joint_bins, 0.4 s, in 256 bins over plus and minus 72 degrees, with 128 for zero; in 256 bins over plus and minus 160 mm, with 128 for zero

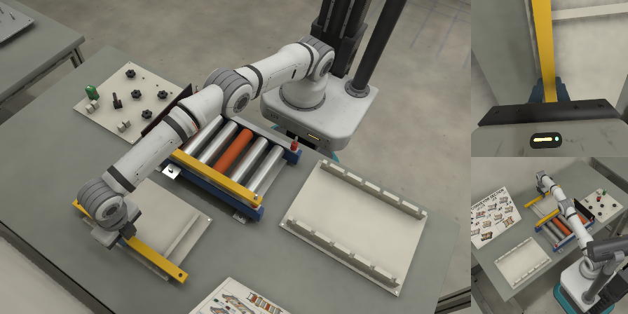R joints 9 66 36 0 78 79, 801 -123 855, 0 0 -100, -100 -2 0, 23. Torso joints 416. Base. Camera 910 269 1722, -46 -29 -84, -56 83 2

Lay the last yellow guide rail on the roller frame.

128 114 148 128 122 128 31 128 128 128 128
